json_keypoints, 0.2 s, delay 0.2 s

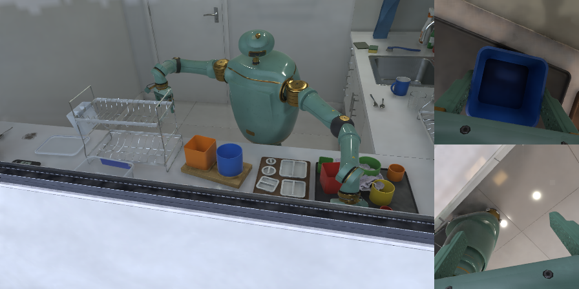R 419 -386 131, 0 0 -100, 0 -100 0, 110. L 530 744 62, 34 28 -90, 64 -77 0, 79. Base. Camera 1330 998 994, -55 -60 -57, -70 71 -7
{"right": {"points": [419.3, -385.6, 250.8, 419.2, -320.7, 130.7, 419.2, -450.7, 130.8]}, "left": {"points": [490.0, 710.3, 170.2, 561.9, 706.0, 62.3, 499.1, 782.2, 62.6]}, "base": [0.0, 0.0, 0.000]}

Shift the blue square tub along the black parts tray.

{"right": {"points": [419.0, -385.8, 250.8, 418.9, -320.8, 130.8, 419.0, -450.8, 130.8]}, "left": {"points": [461.0, 679.2, 181.3, 531.5, 676.6, 73.3, 471.5, 749.3, 73.6]}}
